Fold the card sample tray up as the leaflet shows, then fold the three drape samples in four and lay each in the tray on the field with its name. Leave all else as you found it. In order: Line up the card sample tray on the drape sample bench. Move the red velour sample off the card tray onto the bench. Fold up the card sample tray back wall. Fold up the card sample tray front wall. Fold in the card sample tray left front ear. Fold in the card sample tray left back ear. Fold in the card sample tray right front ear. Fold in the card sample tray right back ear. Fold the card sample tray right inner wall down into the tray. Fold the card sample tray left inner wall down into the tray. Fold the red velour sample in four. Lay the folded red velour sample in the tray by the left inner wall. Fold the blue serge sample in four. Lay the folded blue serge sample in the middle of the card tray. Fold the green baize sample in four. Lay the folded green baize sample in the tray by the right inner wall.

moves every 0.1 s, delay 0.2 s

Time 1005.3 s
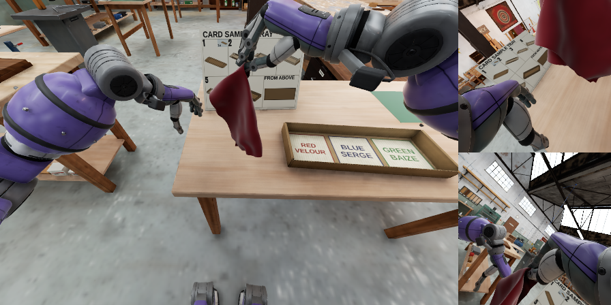C551 R509529332441571538440430538000t516537625i521551626m508549626r487547622e611539269 L471576345505600507446509416070t515496624i521411625m504411625r488410622e399558279

hold
hold
hold
hold
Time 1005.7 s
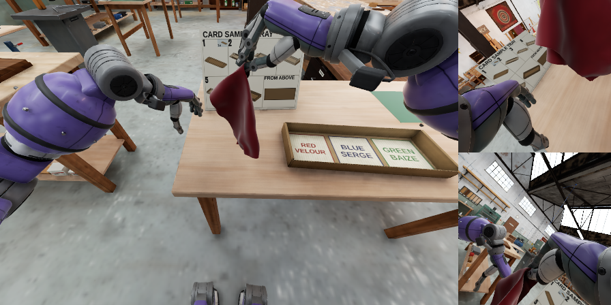C551 R509529332441571538440430538000t516537625i521551626m508549626r487547622e611539269 L471576345505600507446509416070t515496624i521411625m504411625r488410622e399558279

hold
hold
hold
hold
hold
